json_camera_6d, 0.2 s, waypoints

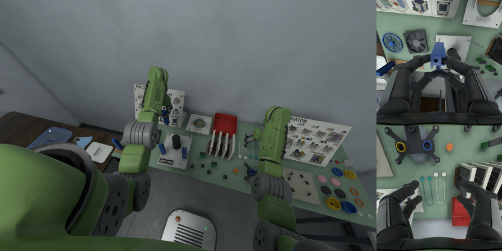R 386 115 760, 0 62 78, -96 -21 17, 78, tips 18 -47 146, 18 47 147, -18 47 147, -18 -47 147. L -146 -73 807, -2 62 78, 98 15 -10, 14, tips 18 9 146, 18 -21 146, -18 -5 145, -18 5 145. Base. Head 16 52. Camera 878, 0 -62 -79
{"right": {"position": [0.386, 0.115, 0.760], "rotation": [-0.274, 0.755, -0.596, -0.962, -0.215, 0.170], "gripper": 0.078, "thumb": [0.018, -0.047, 0.146], "index": [0.018, 0.047, 0.147], "middle": [-0.018, 0.047, 0.147], "ring": [-0.018, -0.047, 0.147]}, "left": {"position": [-0.146, -0.073, 0.807], "rotation": [0.178, -0.766, 0.617, 0.984, 0.152, -0.095], "gripper": 0.014, "thumb": [0.018, 0.009, 0.146], "index": [0.018, -0.021, 0.146], "middle": [-0.018, -0.005, 0.145], "ring": [-0.018, 0.005, 0.145]}, "base": [0.000, 0.000, 0.000], "head": [0.277, 0.901]}

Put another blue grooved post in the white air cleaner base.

{"right": {"position": [0.387, 0.115, 0.760], "rotation": [-0.274, 0.756, -0.595, -0.962, -0.215, 0.170], "gripper": 0.077, "thumb": [0.018, -0.047, 0.147], "index": [0.018, 0.047, 0.146], "middle": [-0.018, 0.047, 0.146], "ring": [-0.018, -0.047, 0.146]}, "left": {"position": [-0.146, -0.069, 0.812], "rotation": [0.178, -0.767, 0.616, 0.984, 0.151, -0.096], "gripper": 0.000, "thumb": [0.018, -0.012, 0.134], "index": [0.018, 0.011, 0.132], "middle": [-0.018, 0.023, 0.128], "ring": [-0.018, -0.023, 0.127]}, "base": [0.000, 0.000, 0.000], "head": [0.275, 0.901]}
